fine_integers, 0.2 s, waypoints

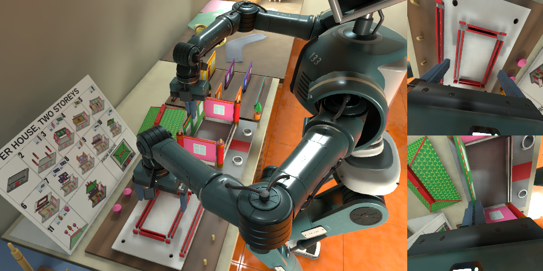R 454 57 124, -5 0 -100, -100 1 5, 3. L 430 371 72, 0 0 -100, 100 -1 0, 110. Base. Camera 170 835 749, 23 -72 -65, -95 -30 0
45389,5687,12396,21900,-22029,-527,268,42954,37084,7213,22293,22101,11,10951,0,0,0

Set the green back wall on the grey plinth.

46528,5601,11791,21619,-21745,-1130,40,42964,37085,7204,22294,22101,8,10951,-3,2,0
